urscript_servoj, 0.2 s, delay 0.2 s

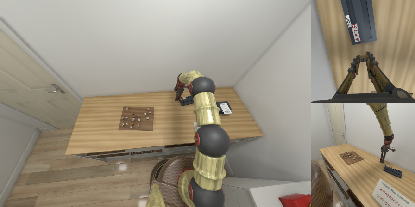R joints -13 48 25 60 0 48 -98, 740 170 933, -1 0 -100, -93 -36 1, 19. Torso joints 355. Base. Camera 50 213 1833, 53 14 -84, 26 -96 0
servoj([-0.2314, 0.8363, 0.4280, 1.0467, 0.0074, 0.8326, -1.7166])
rq_move(218)
set_torso([0.355])
set_base([0.000, 0.000, 0.0000])

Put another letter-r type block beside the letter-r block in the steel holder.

servoj([-0.0957, 0.9793, 0.3426, 0.8871, 0.0011, 0.9259, -1.9815])
rq_move(229)
